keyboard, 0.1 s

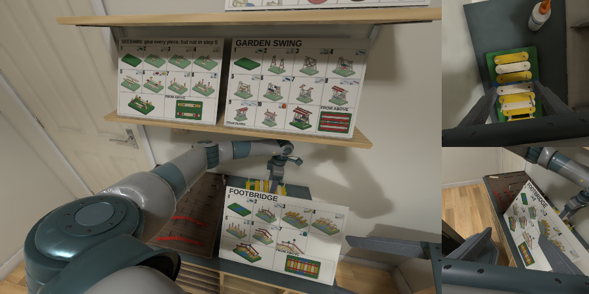R 270 400 122, -53 71 47, 66 0 75, 113. L 267 662 556, 0 100 0, -22 0 -98, 89. Base. Head 42 36. Camera 744, 0 59 81, 100 0 0

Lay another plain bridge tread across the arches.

L> f1 x4
